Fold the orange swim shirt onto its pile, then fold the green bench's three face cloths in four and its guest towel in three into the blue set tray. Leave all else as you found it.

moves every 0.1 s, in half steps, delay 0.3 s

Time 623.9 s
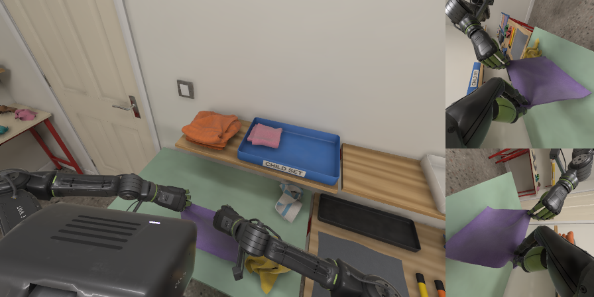C542 R503679353523579557407499538000t514538625i519552626m503552626r487547621l472549609e581648284 L460680370521582553407500537000t516461625i525448626m504450625r487453622l472451609e356619341

R510532526 L510532526
R510532524 L510532524
R509532521 L509532521
R510534519e496504503 L510534519
R510536519e496506503 L510534519
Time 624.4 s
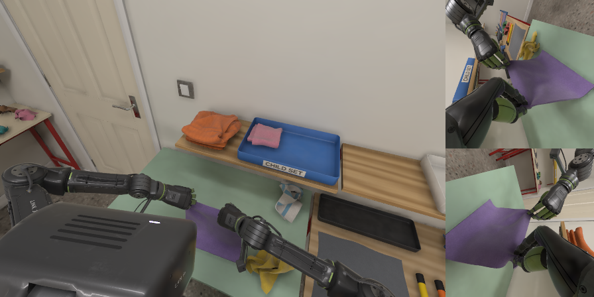C542 R505687359523579557407499538000t514538625i519552626m503552626r487547621l472549609e580652283 L462688377521582553407500537000t516461625i525448626m504450625r487453622l472451609e362620347

R510534519 L508536518
R508536518 L508536518
R506536517 L506536517
R506534515 L506534515
R506530510 L505530512
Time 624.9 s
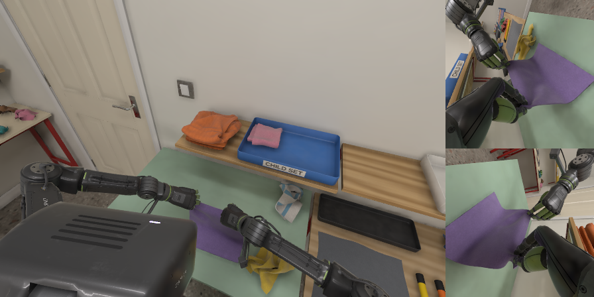C542 R508698365523579557407499538000t514538625i519552626m503552626r487547621l472549609e579654284 L465698383521582553407500537000t516460625i525448626m504450625r487453622l472451609e367623352

R505524507 L505522507
R504516505 L504514505
R503508502 L502506501
hold
hold
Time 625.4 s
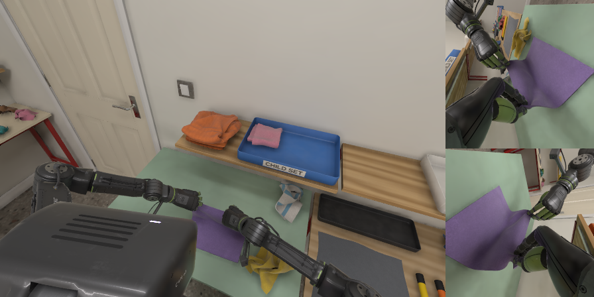C542 R509706369523579557407499538000t514538625i519552626m503552626r487547621l472549609e577657284 L466706386521582553407500537000t516460625i525448626m504450625r487453622l472451609e371627354

hold
R500504496 L500504496
R501510494 L500510491
R500518491501500498500 L499518486502502501500
R500524488 L498524483
R497526480501498498500 L496526475503500499500
